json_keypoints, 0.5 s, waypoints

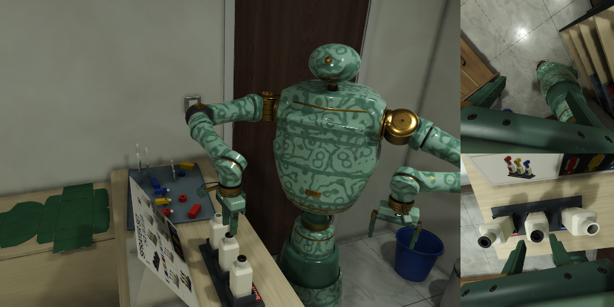R 511 -173 1047, 0 0 -100, -63 -78 0, 43. L 270 283 991, 0 0 -100, 0 -100 0, 110. Base. Camera 1286 196 1694, -82 -39 -42, -44 90 1
{"right": {"points": [511.1, -172.6, 1166.5, 530.8, -148.3, 1046.5, 491.3, -197.1, 1046.5]}, "left": {"points": [269.7, 282.5, 1111.2, 269.6, 217.5, 991.3, 269.6, 347.5, 991.2]}, "base": [0.0, 0.0, 0.000]}

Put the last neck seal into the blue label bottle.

{"right": {"points": [511.1, -172.9, 1166.4, 530.7, -148.4, 1046.4, 491.3, -197.3, 1046.4]}, "left": {"points": [269.6, 282.4, 1111.3, 269.5, 217.4, 991.3, 269.5, 347.4, 991.3]}, "base": [-41.6, -44.6, 0.006]}
